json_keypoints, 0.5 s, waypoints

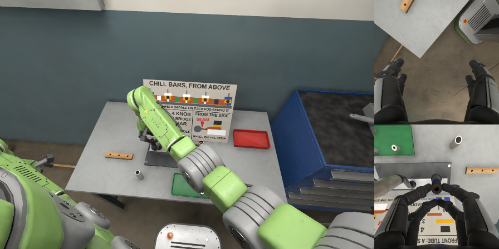R 495 199 969, 0 0 -100, -1 100 0, 15, tips 18 -15 146, 18 16 146, -18 7 146, -18 -4 146. L 241 521 1019, 0 0 -100, -76 -65 0, 126, tips 18 74 147, 18 -74 146, -18 -74 146, -18 74 147. Base. Head 5 55. Camera 105 9 1653, 57 5 -82, 9 -100 0
{"right": {"points": [495.9, 198.5, 1089.1, 495.6, 181.2, 969.1, 495.3, 216.3, 969.1], "thumb": [18.4, -15.1, 146.4], "index": [18.4, 16.1, 146.2], "middle": [-18.4, 6.8, 145.9], "ring": [-18.4, -4.0, 145.8]}, "left": {"points": [240.9, 520.7, 1139.2, 185.7, 473.5, 1018.9, 297.1, 568.0, 1019.5], "thumb": [18.3, 73.7, 146.6], "index": [18.4, -73.7, 146.3], "middle": [-18.4, -73.7, 146.5], "ring": [-18.4, 73.6, 146.7]}, "base": [0.0, 0.0, 0.000], "head": [0.086, 0.959]}

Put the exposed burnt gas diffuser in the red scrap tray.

{"right": {"points": [495.6, 198.7, 1099.3, 495.2, 188.8, 979.3, 495.0, 208.9, 979.4], "thumb": [18.4, -3.8, 141.8], "index": [18.4, -0.7, 139.4], "middle": [-18.4, -8.7, 138.4], "ring": [-18.4, 11.7, 137.9]}, "left": {"points": [240.9, 520.7, 1139.1, 185.7, 473.6, 1018.8, 297.2, 568.1, 1019.4], "thumb": [18.3, 73.5, 146.7], "index": [18.4, -73.0, 146.4], "middle": [-18.4, -73.6, 146.6], "ring": [-18.4, 73.1, 146.7]}, "base": [0.0, 0.1, 0.000]}
